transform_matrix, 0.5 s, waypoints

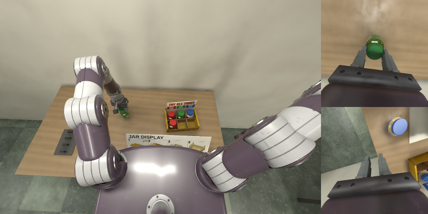R 208 -412 160, 0 0 -100, 16 99 0, 24. L 457 270 98, 1 0 -100, 15 99 0, 45. Base. Camera 11 2 906, 50 1 -86, 3 -100 0
right matrix: -0.987 0.158 0.000 0.208 0.158 0.987 0.000 -0.412 0.000 0.000 -1.000 0.160; gripper: 0.024
left matrix: -0.988 0.152 0.007 0.457 0.152 0.988 0.001 0.270 -0.007 0.002 -1.000 0.098; gripper: 0.045
base: 0.000 0.000 0.000

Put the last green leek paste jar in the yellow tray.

right matrix: -0.987 0.158 0.001 0.207 0.158 0.987 0.001 -0.413 0.000 0.001 -1.000 0.160
left matrix: -0.889 0.457 0.009 0.443 0.457 0.889 0.000 0.246 -0.008 0.004 -1.000 0.151; gripper: 0.040
